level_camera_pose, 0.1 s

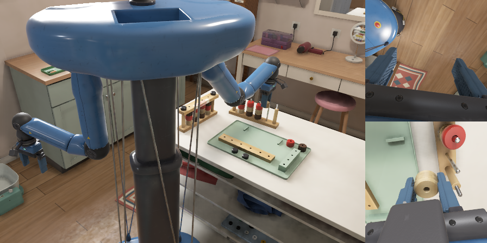R 458 812 1539, 0 100 0, 58 0 81, 38. L -623 904 1103, 0 100 0, -90 0 43, 94. Base. Camera 1768, 1 52 86, 100 -2 0
R614703635500600500558500581038 L344726526500600500410500543094 B500500500

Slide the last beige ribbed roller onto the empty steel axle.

R617703639500600500558500582001
